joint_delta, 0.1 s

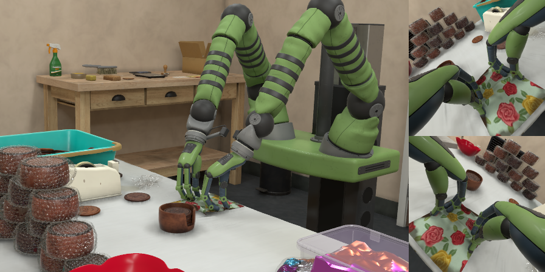R joints -41 56 -22 100 -18 2 29, 637 68 16, -9 7 -99, 95 29 -7, 20, tips 15 22 147, 23 58 144, 6 57 143. L joints -16 41 -22 112 -74 -8 60, 636 185 16, -9 -7 -99, -96 26 7, 19, tips 15 -22 147, 23 -57 144, 6 -56 143. Torso joints 388. Camera 1652 1312 502, -63 -75 -19, -77 64 3

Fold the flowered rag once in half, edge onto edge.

R501501501500500499500492t500505500i500495500m500496500 L502501502500497501502491t500496500i500505500m500505500
